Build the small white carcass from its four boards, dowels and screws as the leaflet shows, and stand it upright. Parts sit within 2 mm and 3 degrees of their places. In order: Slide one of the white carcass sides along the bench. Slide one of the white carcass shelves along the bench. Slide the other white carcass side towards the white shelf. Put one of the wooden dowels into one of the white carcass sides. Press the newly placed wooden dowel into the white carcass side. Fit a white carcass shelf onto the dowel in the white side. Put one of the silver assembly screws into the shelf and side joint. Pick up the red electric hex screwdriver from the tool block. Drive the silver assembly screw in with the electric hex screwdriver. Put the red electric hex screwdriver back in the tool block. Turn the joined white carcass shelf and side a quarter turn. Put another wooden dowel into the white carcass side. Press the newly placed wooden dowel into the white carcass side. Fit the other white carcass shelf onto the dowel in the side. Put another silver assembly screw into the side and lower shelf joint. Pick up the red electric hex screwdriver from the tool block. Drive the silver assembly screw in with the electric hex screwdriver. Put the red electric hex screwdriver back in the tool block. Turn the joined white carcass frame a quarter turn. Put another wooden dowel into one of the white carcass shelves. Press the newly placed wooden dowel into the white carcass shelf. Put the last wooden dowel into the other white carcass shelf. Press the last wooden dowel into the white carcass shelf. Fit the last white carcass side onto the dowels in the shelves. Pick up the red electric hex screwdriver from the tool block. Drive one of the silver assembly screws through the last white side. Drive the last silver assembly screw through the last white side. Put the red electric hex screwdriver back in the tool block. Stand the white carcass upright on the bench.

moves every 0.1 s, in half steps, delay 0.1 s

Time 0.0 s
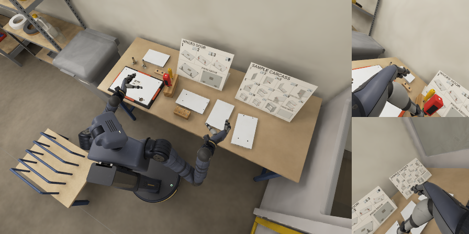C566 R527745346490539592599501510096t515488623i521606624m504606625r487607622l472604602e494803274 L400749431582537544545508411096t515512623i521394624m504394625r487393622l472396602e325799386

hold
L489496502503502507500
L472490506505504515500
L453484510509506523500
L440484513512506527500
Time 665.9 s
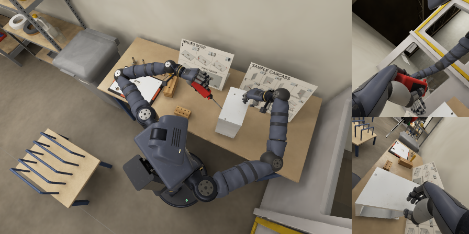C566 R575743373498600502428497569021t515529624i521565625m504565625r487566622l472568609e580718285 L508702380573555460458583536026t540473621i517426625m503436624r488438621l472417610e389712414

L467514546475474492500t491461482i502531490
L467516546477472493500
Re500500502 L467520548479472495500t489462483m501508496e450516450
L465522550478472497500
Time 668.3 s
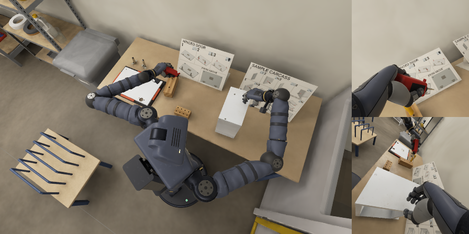C566 R575743373498600502428497569021t515529624i521565625m504565625r487566622l472568609e580718285 L457749444545587521453543423028t537473622i517425626m503435624r488438621l472417610e356707373

L477524520487490532500e516470530
L480522516487492532500
L480520516486494534500
L482518515486494534500
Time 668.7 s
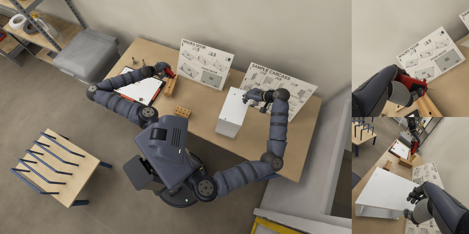C566 R575743373498600502428497569021t515529624i521565625m504565625r487566622l472568609e580718285 L451755448520597514451523416028t537473622i517425626m503434624r488438621l472417610e360700380

L485516511487496532500
L490512508486496528500
L492510507489498522500
L493506505492498517500
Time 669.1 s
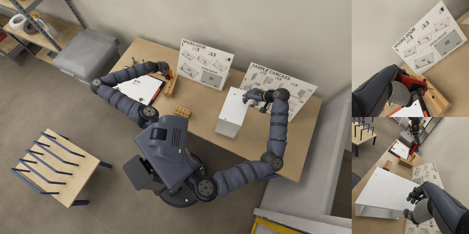C566 R575743374498600502428497569021t515529624i521565625m504565625r487566622l472568609e580718285 L447759451498600504451502413028t537472622i517425626m503434624r488438621l472417610e365698389

L496502501495498511500
L498500500499500506500
hold
hold
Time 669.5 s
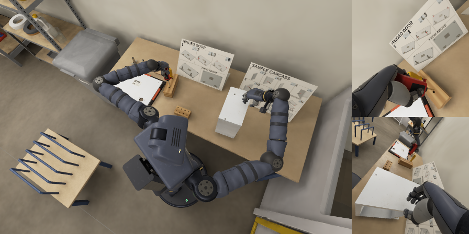C566 R575743374498600502428497569021t515529624i521565625m504565625r487566622l472568609e580718285 L446761451490600500451496413028t537472622i517425626m503434624r488438621l472417610e368698392

Lt487460481m502512494
hold
hold
hold
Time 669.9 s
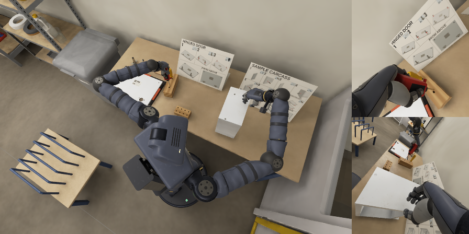C566 R575743374498600502428497569021t515529624i521565625m504565625r487566622l472568609e580718285 L446761451490600501451496413029t535473622i518425626m504433624r488438621l472417610e368698392

hold
L498494498
L497492495t490460481
L495494493
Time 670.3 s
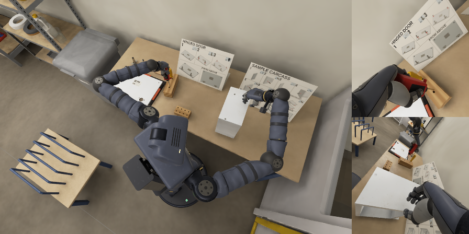C566 R575743374498600502428497569021t515529624i521565625m504565625r487566622l472568609e580718285 L446760451490600501451496413029t534473623i518425626m504433625r488438621l472417610e368698392

L497496495
hold
Lt491459481m500514493
hold
L502500498502504502500
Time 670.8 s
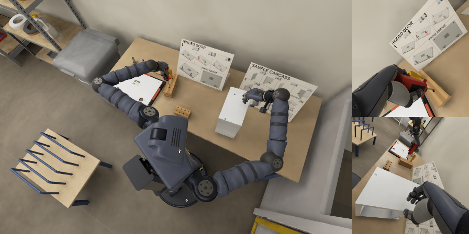C566 R575743373498600502428497569021t515529624i521565625m504565625r487566622l472568609e580718285 L445760450490600501451496413029t535473623i518425626m504433624r488438621l472417610e367698391

L505506497504512509500
L505508497506514511500
L502504498503508507500
Lt492460481
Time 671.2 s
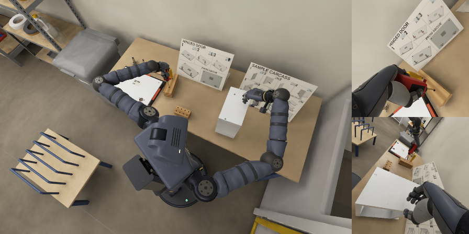C566 R575743373498600502428497569021t515529624i521565625m504565625r487566622l472568609e580718285 L446761450485599504445495416029t535473623i518425626m503433624r488438621l472417610e368698392

hold
hold
hold
L500500500500504498500
L500504500
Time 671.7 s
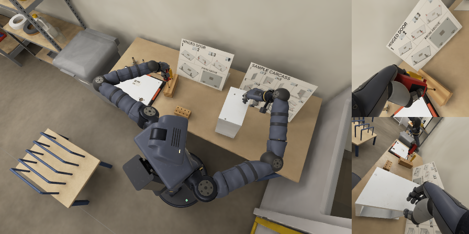C566 R575743373498600502428497569021t515529624i521565625m504565625r487566622l472568609e580718285 L446762450484599504445495417029t535473623i518425626m503433624r488438621l472417610e368698393

L498506498500502498500
L500506498
L500506500
L500506500t493460481
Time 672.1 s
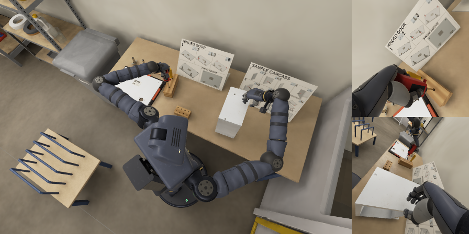C566 R575743373498600502428497569021t515529624i521565625m504565625r487566622l472568609e580718285 L445763450486599505443496418029t535473622i518425626m503433624r488438621l472417610e368698392

L500506498
L500506498
hold
hold
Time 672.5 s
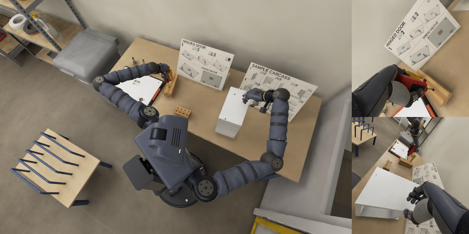C566 R575743374498600502428497569021t515529624i521565625m504565625r487566622l472568609e580718285 L445765450486599505443495418029t536473622i518425626m503434624r488438621l472417610e368698393

hold
L500508498
L500520498
L500526498
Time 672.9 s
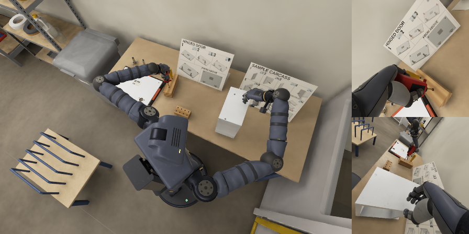C566 R575743373498600502428497569021t515529624i521565625m504565625r487566622l472568609e580718285 L445767450486599505443496418029t536473622i518425626m503434624r488438621l472417610e368698393

L500528500
L500526500
L500524498
L502518498
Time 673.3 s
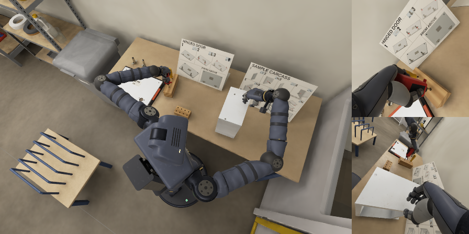C566 R575743374498600502428497569021t515529624i521565625m504565625r487566622l472568609e580718285 L445773450485599505443495418029t536473622i518425626m503434624r488438621l472417610e369699394

L500516498
L500512498
L500510498
L500508498
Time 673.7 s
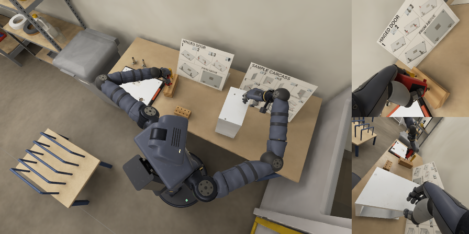C566 R575743374498600502428497569021t515529624i521565625m504565625r487566622l472568609e580718285 L446777450486599505443496418029t536473622i518425626m503434624r488438621l472417610e370700396

L500508498
hold
hold
hold
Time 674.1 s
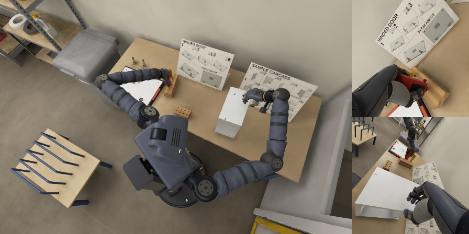C566 R575743374498600502428497569021t515529624i521565625m504565625r487566622l472568609e580718285 L446779450486599505443495418029t536473622i518425626m503434624r488438621l472417610e370700396

L500498500t496478493i501517496m501507497
Lt500501500i500501500m500501500
Li500498500m500498500r500498500l500498500
Lt499502500i500497500m500497500r500497500l500499500
Lt499502500i500496500m500496500r500495500l500496500
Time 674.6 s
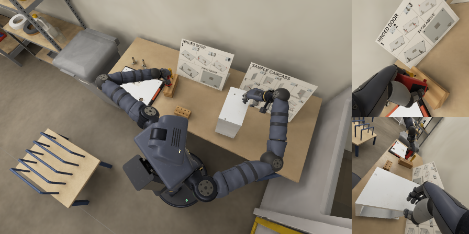C566 R575743373498600502428497569021t515529624i521565625m504565625r487566622l472568609e580718285 L446779450486599505443496418032t537476623i517424626m503433624r488438621l472417610e371700396

Lt495510500i501493499m500492500r500488501l500495499
Lt486518501i502487499m500484501r500482501l500488496
Lt486516502i503490500m501486501r500485501l500488495
Lt487508501i502497500m501491501r500488500l500494498
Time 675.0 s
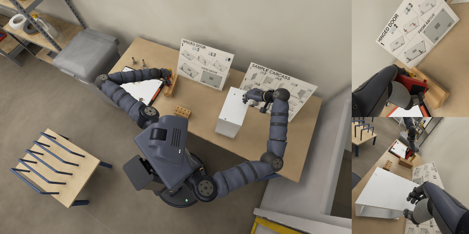C566 R575743373498600502428497569021t515529624i521565625m504565625r487566622l472568609e580718285 L446779450486599505443496418051t531485623i518415625m503423624r488425622l472410609e370700396

Lt492502500i501503500
Lt495500500i501503500m500498500l500503501
Lt497500500m500499500l500504502
Ll500504502
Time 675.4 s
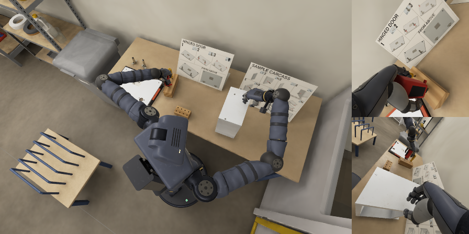C566 R575743373498600502428497569021t515529624i521565625m504565625r487566622l472568609e580718285 L446779450486599505443496418065t517493624i520413625m504414625r488413622l472404607e370700396

Ll500505502
hold
R499500496504506501500 L500494498t499500500
R494500489507514504500 L502482498
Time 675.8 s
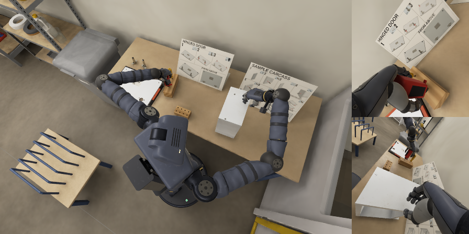C566 R575743373498600502428497569021t515529624i521565625m504565625r487566622l472568609e580718285 L446779450486599505443496418065t516494624i521413625m504413625r488413622l472410609e370700396

R492500480510522508500 L505470497
R491500474514528509500 L507460495e493504492
R492500472514532509500 L509446496t500494500i500505500m500505500r500505500l500505500
R490500473514532509500 L511430496
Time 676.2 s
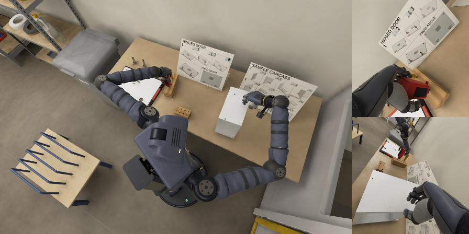C566 R574743370494599510440488579021t515529624i521565625m504565625r487566622l472568609e583722274 L447773450486599505443496418065t515494624i521413625m504413625r488413622l472410609e370700395

R491500474516532510500e506514426 L524426495500500498500t500494500i500505500m500505500r500505500l500505500
R494500472516532510500 L545434489503504495500t500499500i500501500m500501500r500503500l500504500
R496498471514532509500 L568452478506508491500t501488499i500506499m500503499
R498498471514532509500 L584474471505510485500t500498500i500503500m500502500
